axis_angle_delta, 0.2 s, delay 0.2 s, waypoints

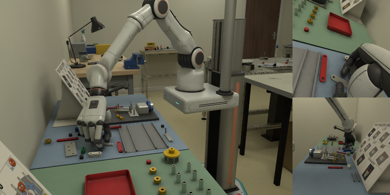R 604 348 819, -11 5 -99, 46 89 0, 10, tips 25 45 155, 25 89 156, 9 62 106, -14 57 94, -30 55 84. Base. Camera 717 1244 1264, -29 -92 -28, -95 31 -2

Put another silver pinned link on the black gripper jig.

position: 0.0 0.0 0.0; gripper: 0.1; thumb: -0.1 0.5 0.0; index: 0.1 -0.7 0.0; middle: 0.0 0.0 -0.1; ring: 0.0 0.0 -0.1; little: 0.0 0.0 -0.1
base: 0.0 0.0 0.0
